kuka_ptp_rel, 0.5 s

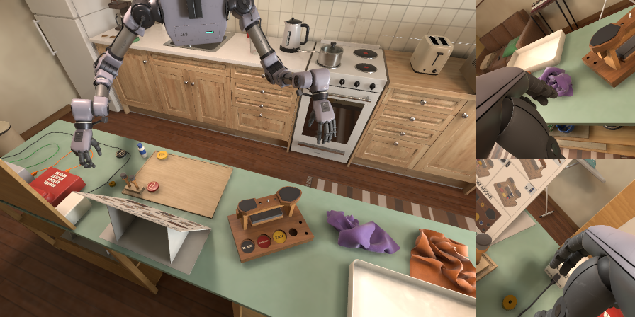R joints -9 47 99 30 -53 27, 456 -534 171, 1 0 -100, 97 -26 0, 58, tips 15 10 125, 24 83 125, 5 83 126, -11 40 66, -27 38 59. L joints 24 25 91 25 -78 0, 592 424 256, 0 0 -100, -100 0 0, 96, tips 15 12 123, 26 -105 124, 5 -106 125, -16 -106 122, -40 -102 103. Torso joints 757. Base. Camera 1272 -53 892, -68 14 -72, 21 98 -1

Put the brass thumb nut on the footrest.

R: PTP_REL {A1 3.38, A2 -8.69, A3 -10.70, A4 -3.34, A5 5.91, A6 -8.18}
R: GRIP(34.6)
R: SET_thumb({thumb_x -0.1, thumb_y 10.5, thumb_z 0.0})
R: SET_index({index_x -1.0, index_y -12.2, index_z 0.1})
R: SET_middle({middle_x 0.0, middle_y -13.0, middle_z 0.1})
L: PTP_REL {A1 0.00, A2 -0.10, A3 -0.01, A4 -0.07, A5 0.02, A6 0.01}
